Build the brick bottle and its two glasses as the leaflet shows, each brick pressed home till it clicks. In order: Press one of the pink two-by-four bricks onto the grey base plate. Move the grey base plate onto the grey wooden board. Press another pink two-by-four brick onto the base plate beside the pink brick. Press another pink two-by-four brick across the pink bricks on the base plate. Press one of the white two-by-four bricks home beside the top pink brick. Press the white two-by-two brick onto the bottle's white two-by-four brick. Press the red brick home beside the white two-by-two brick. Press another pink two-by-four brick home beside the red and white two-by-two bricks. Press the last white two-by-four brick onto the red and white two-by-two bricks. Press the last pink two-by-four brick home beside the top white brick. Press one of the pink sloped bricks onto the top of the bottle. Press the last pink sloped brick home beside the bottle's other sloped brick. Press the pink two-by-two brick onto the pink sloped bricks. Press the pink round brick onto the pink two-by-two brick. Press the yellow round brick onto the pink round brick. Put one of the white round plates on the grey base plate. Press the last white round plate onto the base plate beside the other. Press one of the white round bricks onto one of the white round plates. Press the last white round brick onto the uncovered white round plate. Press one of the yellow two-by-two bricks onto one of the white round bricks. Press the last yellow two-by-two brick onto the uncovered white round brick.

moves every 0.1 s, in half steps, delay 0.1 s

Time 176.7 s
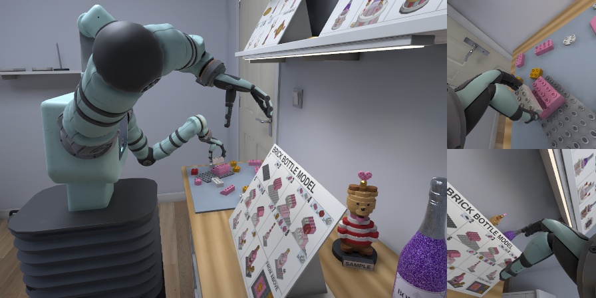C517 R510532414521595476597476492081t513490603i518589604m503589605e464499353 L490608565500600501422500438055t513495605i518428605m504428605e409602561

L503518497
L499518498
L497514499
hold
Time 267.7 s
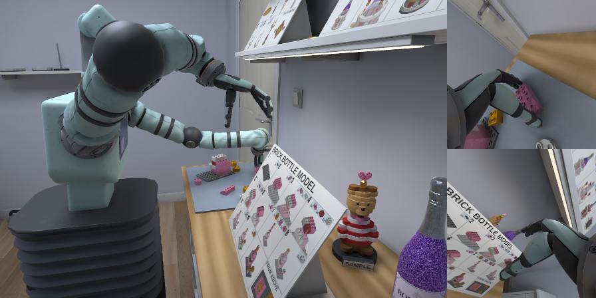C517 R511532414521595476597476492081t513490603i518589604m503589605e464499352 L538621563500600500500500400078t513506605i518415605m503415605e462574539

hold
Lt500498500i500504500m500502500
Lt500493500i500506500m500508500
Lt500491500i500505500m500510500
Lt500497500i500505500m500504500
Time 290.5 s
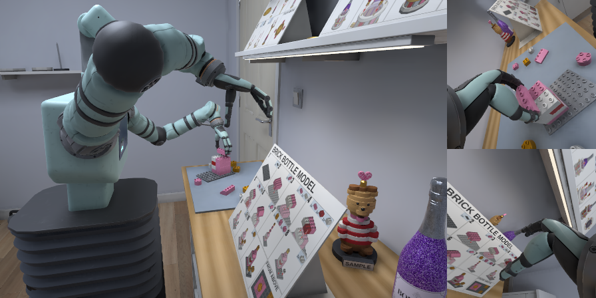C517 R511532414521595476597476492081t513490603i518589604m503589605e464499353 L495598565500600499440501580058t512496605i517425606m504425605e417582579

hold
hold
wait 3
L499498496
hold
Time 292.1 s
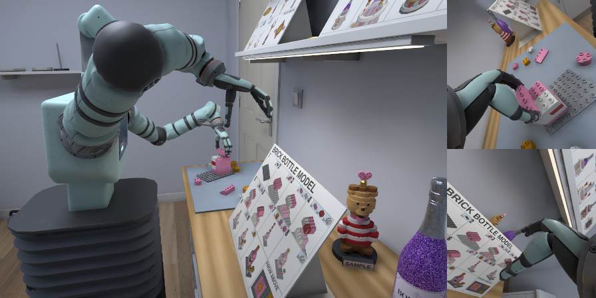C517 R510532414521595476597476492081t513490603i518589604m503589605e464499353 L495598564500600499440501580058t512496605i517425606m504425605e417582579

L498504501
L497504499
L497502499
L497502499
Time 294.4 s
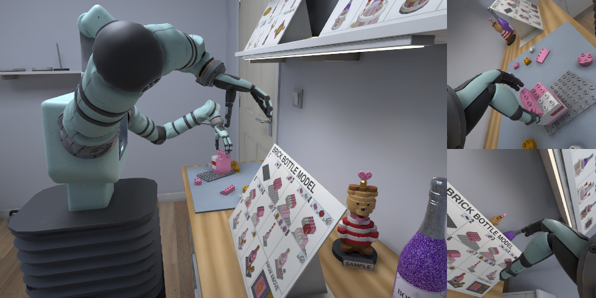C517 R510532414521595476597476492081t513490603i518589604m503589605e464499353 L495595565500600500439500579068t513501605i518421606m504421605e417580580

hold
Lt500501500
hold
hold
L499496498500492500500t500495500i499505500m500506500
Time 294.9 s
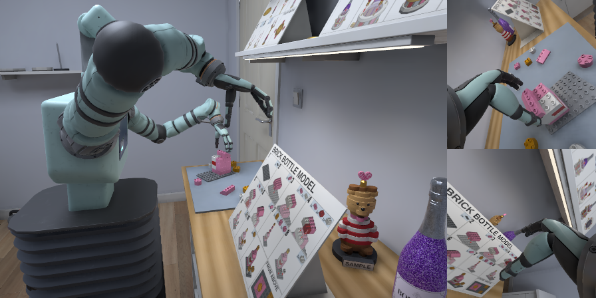C517 R510532414521595476597476492081t513490603i518589604m503589605e464499353 L495594565500600500439500579074t512504605i518418605m504417605e417580581

L500496500500484500500t500490500i499511500m500511500e498510494
L499496503500482500500t500490500i500511500m500512500
L498498501500480500500t500491500i500511500m500512500
L498498501500480500500t500490500i500511500m500512500
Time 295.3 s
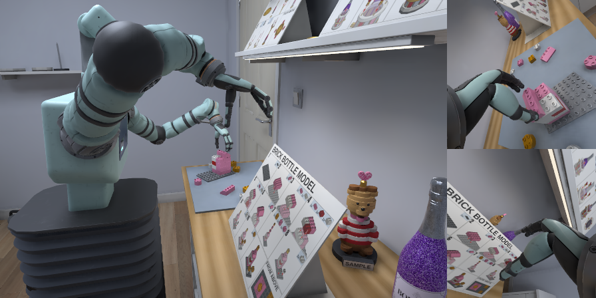C517 R510532414521595476597476493081t513490603i518589604m503589605e464499353 L495594565500600500429500570051t513493605i518430606m504430605e415581580

L498498501500482500500t500491500i500512500m500512500
L500498500500482500500t500491500i500512500m500512500
L499498498500482500500t500490500i500513500m500512500
Lt500489500i500506500m500505500
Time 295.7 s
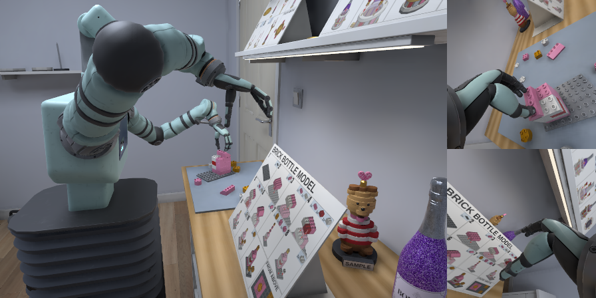C517 R510532414521595476597476492081t513490603i518589604m503589605e464499353 L496595565499600500420500561028t513484605i518443606m504444606e414582580

Lt500488500i500507500m500506500
Lt500495498i500506498m500503499
Lt502483494i499515495m500509497
Lt500497499i500502499m500501499
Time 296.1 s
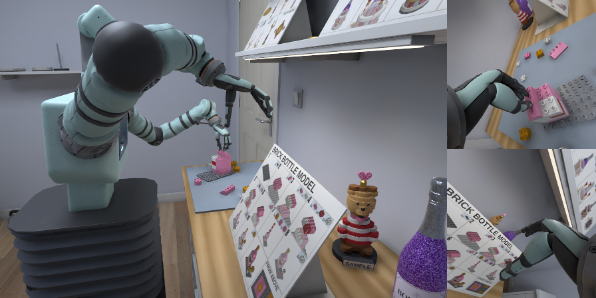C517 R510532414521595476597476492081t513490603i518589604m503589605e464499353 L496595565499600500419500559004t513470603i517455604m504452604e413582580

Lt501487496i500506498m500503499
Lt502480491i500511495m500505498
Lt499505502i500495502m500498501
Lt500508503i499494502
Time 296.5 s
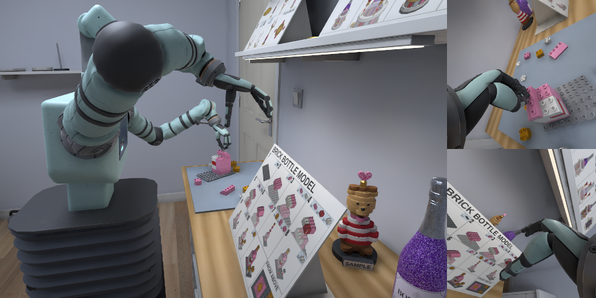C517 R510532414521595476597476492081t513490603i518589604m503589605e464499353 L496595565499600500419500559000t512462601i520457604m504455603e413582580

Lt500511503i498493502m500494502
Lt500507501i499495500m500495501
hold
hold
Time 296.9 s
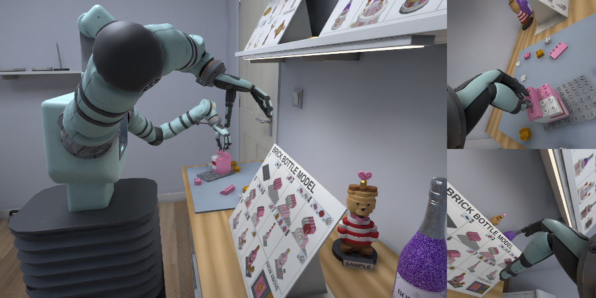C517 R510532414521595476597476492081t513490603i518589604m503589605e464499353 L496595565499600500419500559011t512473604i518449605m504448605e413582580

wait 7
L499498503t500499500m500502500
L499500504502498499500t500498500i500501500m500501500
L499502503t501490497i500506498m500504498
L497506499t500499500i500501500m500501500
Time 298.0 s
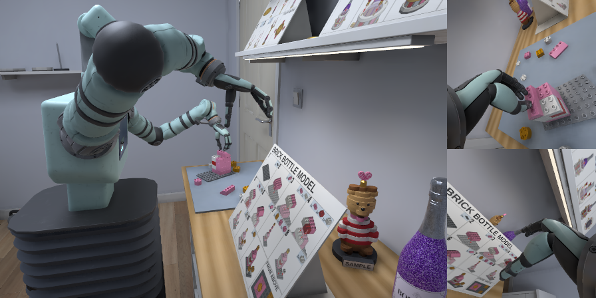C517 R510532414521595476597476492081t513490603i518589604m503589605e464499353 L496595566500600501418499558010t513472604i518449605m504449605e413583580

L497510499t501493498i500504499m500503499
L499514498t501489496i499506498m500504499
L500518500t501490496
L499520503500500500500t501494498i500503499e500518487
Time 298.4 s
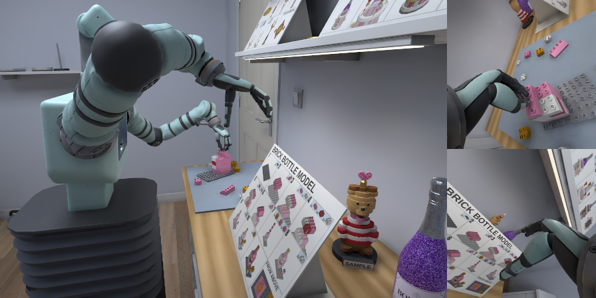C517 R510532414521595476597476492081t513490603i518589604m503589605e464499353 L496596565500600500418500558000t513463601i517455603m504453604e413584579

L498522505t500509503i501493503m500496501
L496524508i501491504m500495502
Li501489505
Lt500508503i501488506
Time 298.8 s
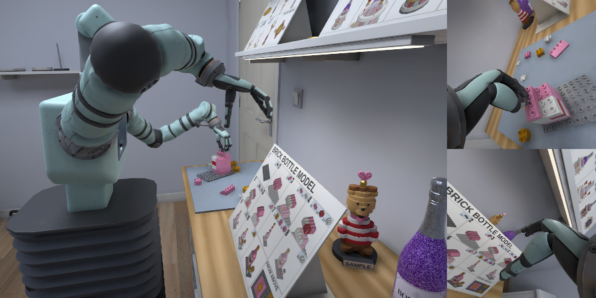C517 R510532413521595476597476492081t513490603i518589604m503589605e464499353 L496597565501600500418501558000t513465602i517457602m504450605e413585578

Lt500509503i501486506
Lt500510503i501484506
Lt500511503i501482505
Lt500512503i501481505
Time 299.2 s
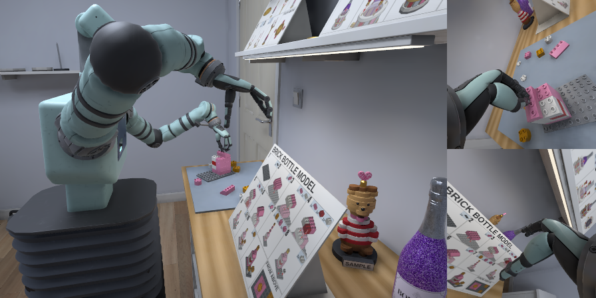C517 R510532413521595476597476492081t513490603i518589604m503589605e464499353 L496596565501600500418501558000t513466603i517457604m504450605e413585578

L496526508t500514503i501479504
L496518508t500515503i502478504
L496508508t500516503i502476504
L498500505t499518504i502477504
L499494503t499511502i501489502
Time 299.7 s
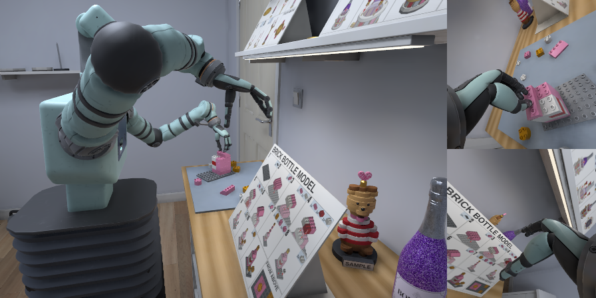C517 R511532414521595476597476493081t513490603i518589604m503589605e464499353 L496596566500600500418500558017t514475605i518440607m504450605e413584579

L501488504t498506501i500499500
L506490506t499501500i499509499
Lt499496499i499512498
Lt500493499i499510498
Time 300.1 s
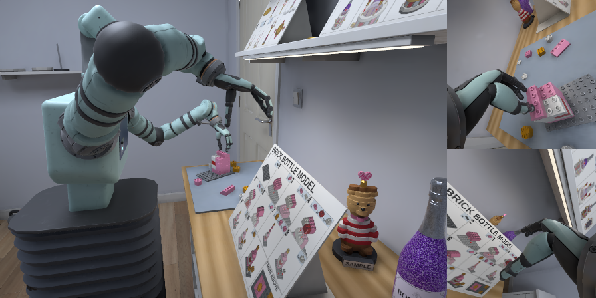C517 R510532414521595476597476493081t513490603i518589604m503589605e464499353 L497595567500600500418500558020t512480606i518444607m504450605e414583580

Lt500492499
hold
Lt500497499
hold
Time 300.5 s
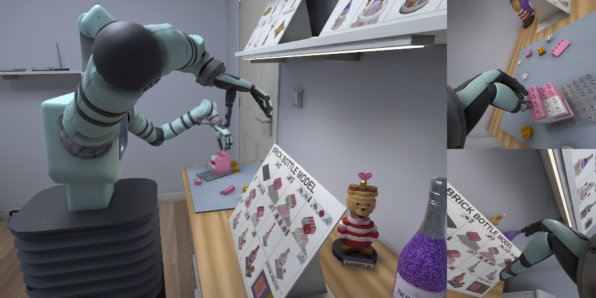C517 R510532414521595476597476492081t513490603i518589604m503589605e464499353 L497595567500600500418500558010t513472604i517449605m504450605e414583580

hold
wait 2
L503508508
L507516514
L506514511
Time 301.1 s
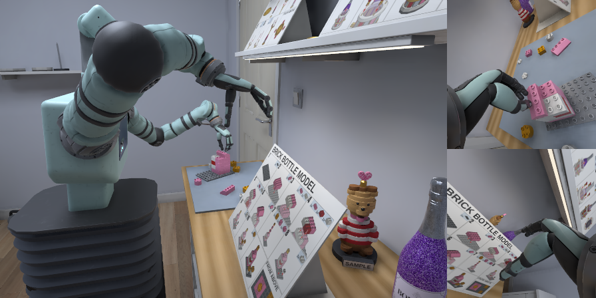C517 R510532414521595476597476492081t513490603i518589604m503589605e464499353 L498597569500600500419500558010t513472604i517449605m504450605e415583579

L501508504
L499508498
L497510499
L497512499t502501501
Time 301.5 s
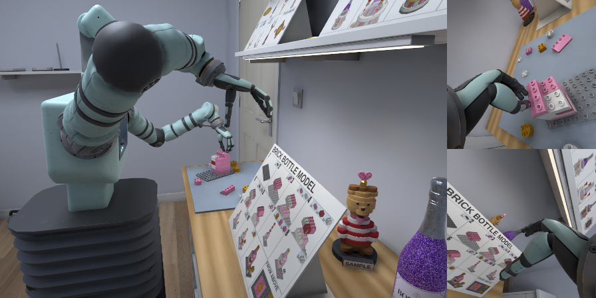C517 R510532414521595476597476492081t513490603i518589604m503589605e464499353 L499598569500600500418500558008t511471604i517450605m504450605e415584578

L496516499t503502501
L496516499t504502501i501500500
L496512499
L497500499500500500500t501500500
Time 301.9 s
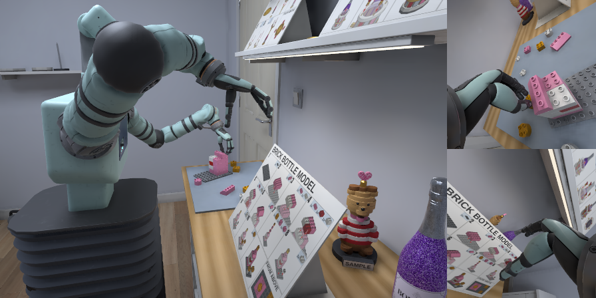C517 R511532414521595476597476493081t513490603i518589604m503589605e464499353 L498601569500600500418500558010t513472605i518450605m504450605e414585578

hold
Lt499500500
hold
hold
L500490500t500503500i500497500m500497500
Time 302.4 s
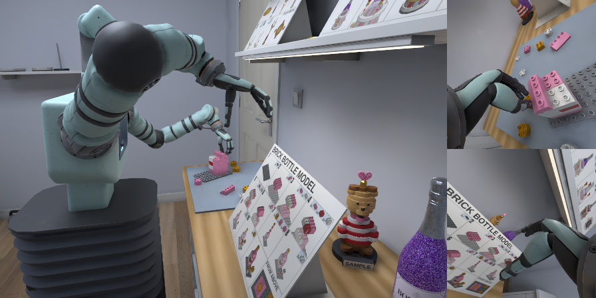C517 R510532414521595476597476492081t513490603i518589604m503589605e464499353 L498601569500600500419500558009t513472605i518450605m504450605e414585578

L500484500t500505500i500495500m500495500e508496499
L497478499500502500500
L495476498500506500500
L492478495500510500500
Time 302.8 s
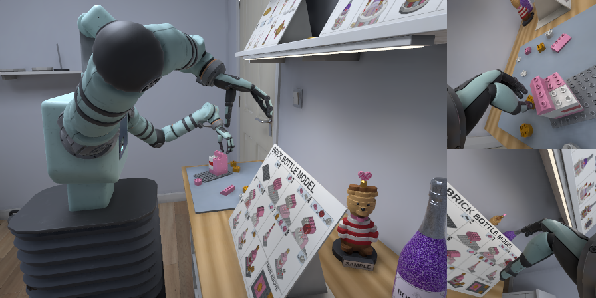C517 R511532414521595476597476492081t513490603i518589604m503589605e464499353 L499599569500600500419500558017t513476605i518446605m504445605e415584578

L488482490500512500500
L484490486500512500500
L482496485498512501500
L483498487498508501500
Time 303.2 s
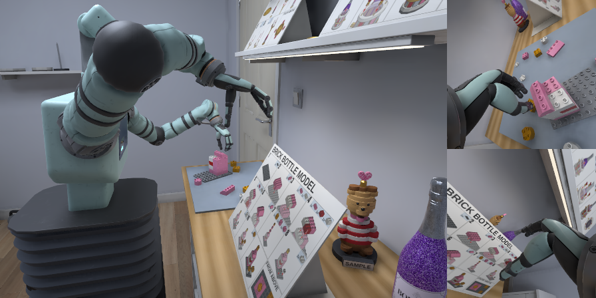C517 R510532414521595476597476492081t513490603i518589604m503589605e464499353 L496596567500600500425500566019t513476605i518445605m504445605e414582580

L488498491500506500500
L494496494
hold
hold
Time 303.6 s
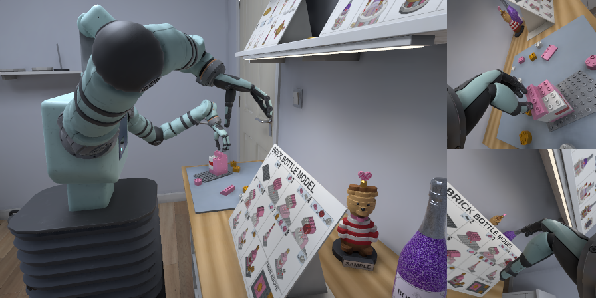C517 R510532414521595476597476492081t513490603i518589604m503589605e464499353 L494596565500600500427500569019t513476605i518445605m504445605e413582580

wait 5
L496500501
L494504502501500502500
L496506501
L498508501
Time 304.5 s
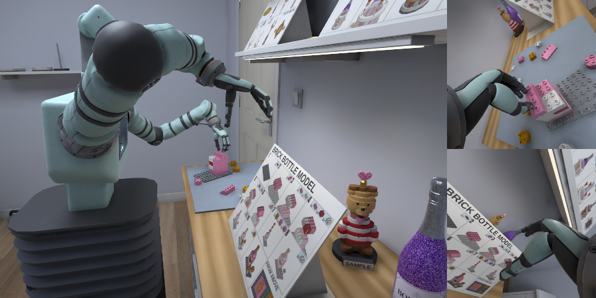C517 R510532414521595476597476492081t513490603i518589604m503589605e464499353 L494597566499600500427499569019t513476605i518445605m504445605e413582580

L498508501
L497514499
L497520499t500501500i499500500e500520487
L498524501
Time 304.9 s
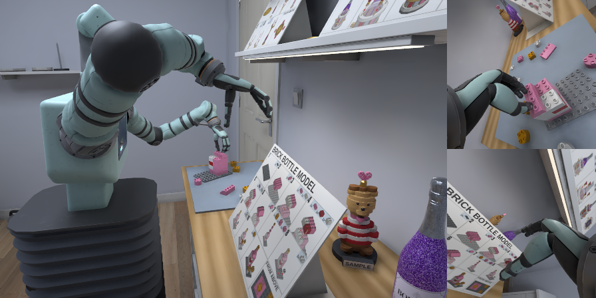C517 R510532414521595476597476492081t513490603i518589604m503589605e464499353 L493597566499600500427499569019t512477604i518445605m504445605e413583579

L499526503i500499501
L501528502i500498501
Lt502500501
hold
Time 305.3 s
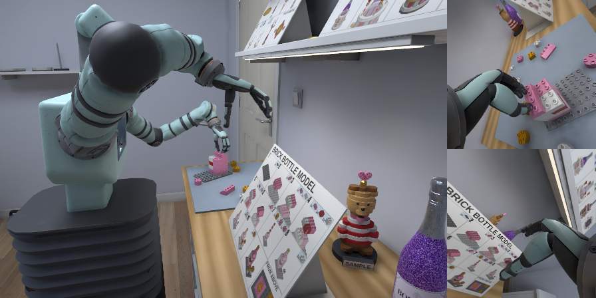C517 R510532413521595476597476492081t513490603i518589604m503589605e464499353 L494597566499600501427499569020t511478604i517446605m504445605e414583579

Lt503499501
Li501496502
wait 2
L499518503t503499500i501495501
L496506501i501494501
L498492501t503499500
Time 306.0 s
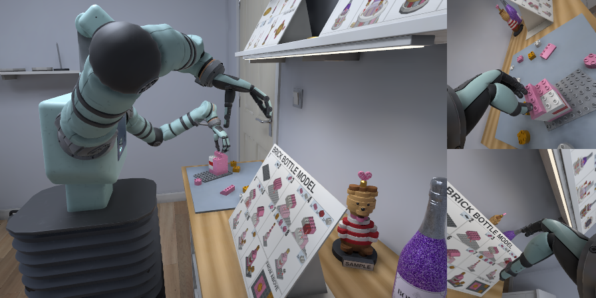C517 R510532414521595476597476492081t513490603i518589604m503589605e464499353 L494597566499600500427499569019t512477605i518446605m504445605e414583580

L498482501t503499500i500494501
L497482497t501500500i500498500
L494488496t499500500i499502499
Lt498500500i500503499
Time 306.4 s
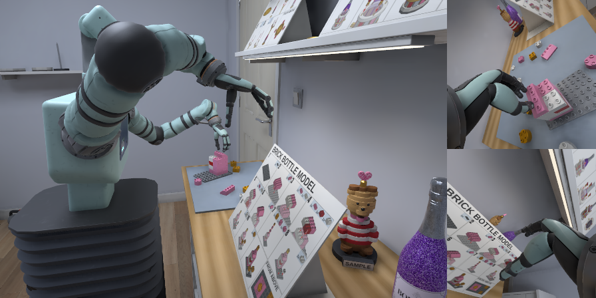C517 R511532414521595476597476493081t513490603i518589604m503589605e464499353 L494595566499600500427499569021t515477605i518441606m504445605e413581581

Li500503500
hold
hold
L500498500
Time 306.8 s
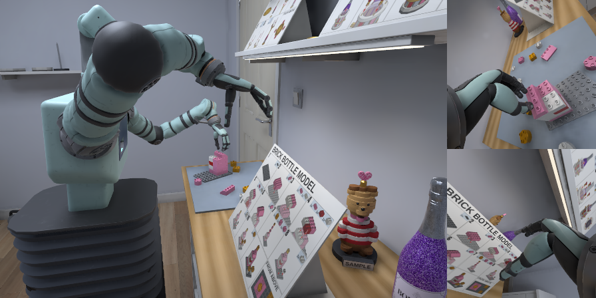C517 R511532414521595476597476492081t513490603i518589604m503589605e464499353 L494595566499600500427499569020t513477605i518444606m504445605e413581581

hold
hold
L500482487t500502500i500498500m500498500
L502466476500504500500t500508500i500492500m500492500
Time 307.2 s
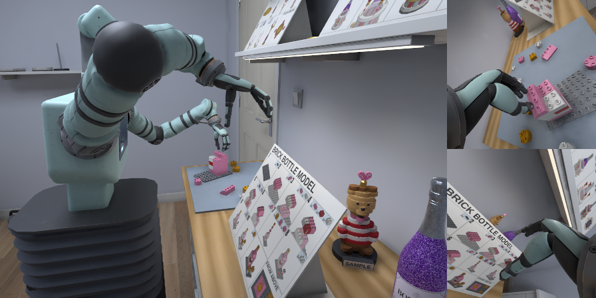C517 R510532414521595476597476492081t513490603i518589604m503589605e464499353 L494594566499600500427499569020t513477605i518445606m504445605e414581581

L502470465500516500500t500513500i500487500m500487500
L501482455499528498500t500517500i500484500m500484500e527496492
L502492453499532498500t500518500i500483500m500483500
L505494454500532500500t500517500i500483500m500483500
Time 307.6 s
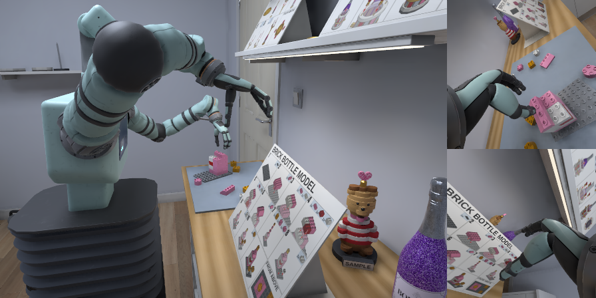C517 R510532414521595476597476492081t513490603i518589604m503589605e464499353 L495589558499600500438500578049t513491605i518429606m503429606e419579581

L505494456500532500500
L503494454500532500500t500506499
L504496452500530500500
L506498453500530500500
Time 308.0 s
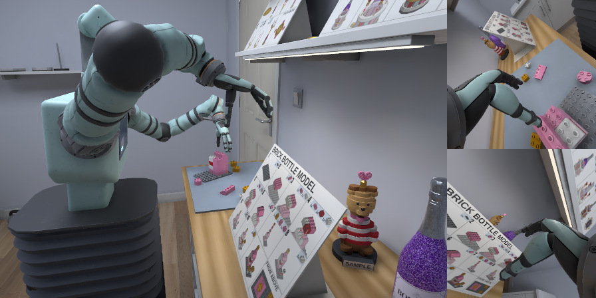C517 R511532414521595476597476492081t513490603i518589604m503589605e464499353 L496589549499600501456499590077t513505605i518415606m503416606e424577579

L505498454498532501500e537502480
L503498454498532501500
L503498454499532498500
L503498454499532498500
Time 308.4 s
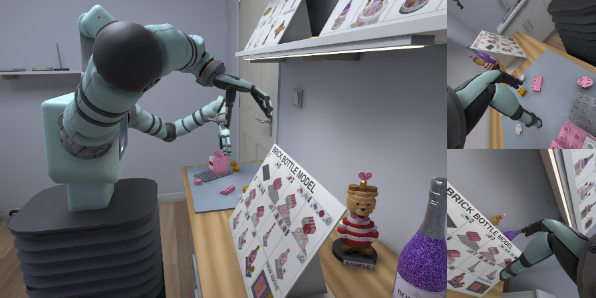C517 R511532414521595476597476493081t513490603i518589604m503589605e464499353 L497589538499600501482499598078t513506604i518416606m503415606e434576575

L503500454500530500500
L505502454500530500500
L505502454500532500500
L505504456500532500500
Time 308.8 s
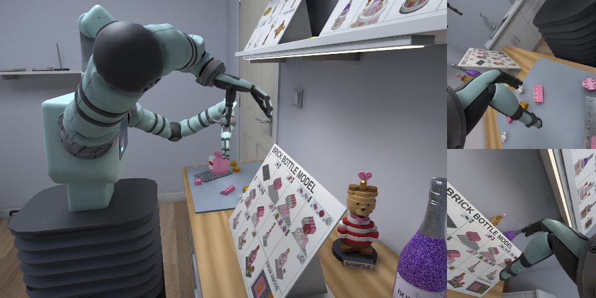C517 R510532414521595476597476492081t513490603i518589604m503589605e464499353 L498590528500600501506499600078t513506604i518416606m503415606e441575570

L504508458499530498500e533502467
L502512459497530499500
L501520461500532500500
L499528468500532500500
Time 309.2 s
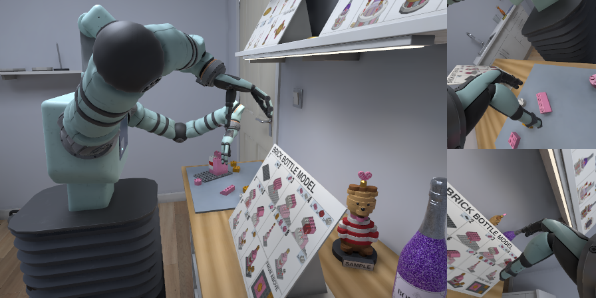C517 R511532414521595476597476492081t513490603i518589604m503589605e464499353 L500593518500600500530500595078t513506604i518416606m503415606e448575563

L498534477500530500500
L498540484500530500500
L498550488499526498500
L498556494499518498500e501520478
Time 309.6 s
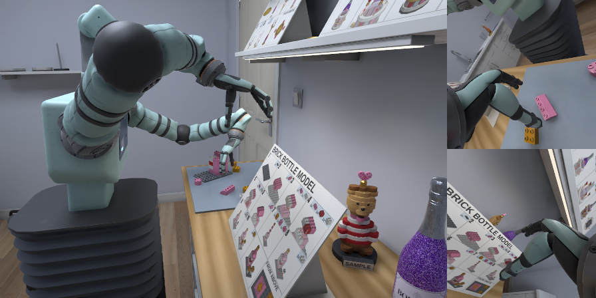C517 R511532414521595476597476492081t513490603i518589604m503589605e464499353 L500600514499600500549500587078t513506604i518416606m503415606e450576559

L499552498500510500500
L500540500
L498520501
L496504501
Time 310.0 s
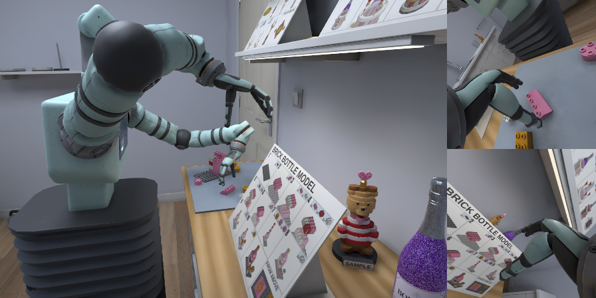C517 R511532414521595476597476492081t513490603i518589604m503589605e464499353 L500613513499600500557500582078t513506604i518416606m503415606e450581555

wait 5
L498496501
hold
hold
hold
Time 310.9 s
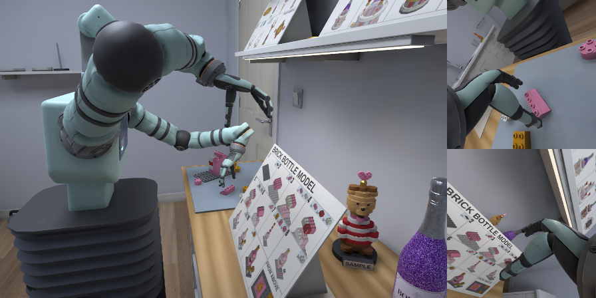C517 R511532414521595476597476492081t513490603i518589604m503589605e464499353 L500613513500600500557500582078t513506604i518416606m503415606e450581555

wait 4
L498508501
L497520499
L497528497
L496530499501500497500
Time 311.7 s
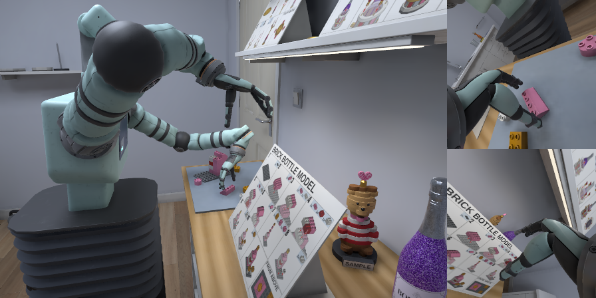C517 R511532414521595476597476492081t513490603i518589604m503589605e464499353 L500617513500600500557500582078t513506604i518416606m503415606e449583553

L496524499
L497516499
hold
hold
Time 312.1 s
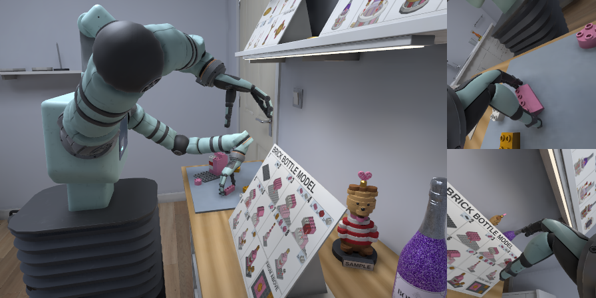C517 R511532414521595476597476492081t513490603i518589604m503589605e464499353 L500621513500600501557499582078t513506604i518416606m503415606e448586552

hold
Lt500494500i500502499m500505499
Li500508499m500510499
Lt500494500m500505500
Lt500494500i500506498m500505500
